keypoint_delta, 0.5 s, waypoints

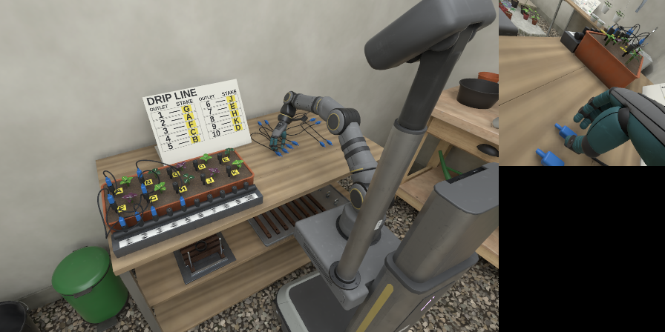R 136 678 969, 11 98 -14, -78 0 -63, 21, tips 13 23 104, 18 56 105, 3 56 105. Base. Camera 1544, 0 63 78, 100 0 0

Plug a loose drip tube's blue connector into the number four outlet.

R497507498504500502497500497t500500499i500500500m500500500 B500500500
